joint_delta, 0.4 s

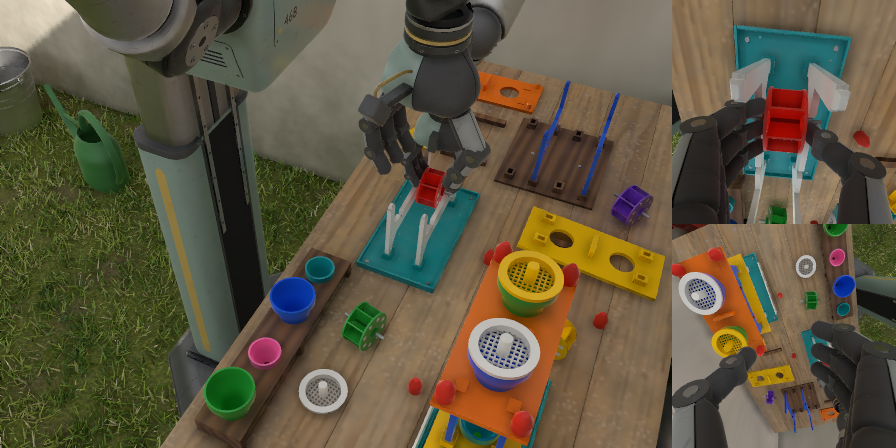R joints 158 45 -131 127 -74 42 -6, 400 -250 475, 0 0 -100, -97 23 0, 53, tips 0 -37 145, 23 34 146, 0 34 146, -23 34 146. L joints 89 29 -123 130 -64 -20 7, 309 133 106, -4 0 -100, 100 1 -4, 33, tips 0 26 145, 23 -24 147, 0 -24 147, -23 -25 146. Torso joints 769. Base. Camera 553 -768 943, -31 62 -72, 90 43 -1

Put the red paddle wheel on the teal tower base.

R500500500500500500500501t500500500i500500500m500500500r500500500 L489497496490505492493485t500486496i500507498m500508498r500507498 B500500500
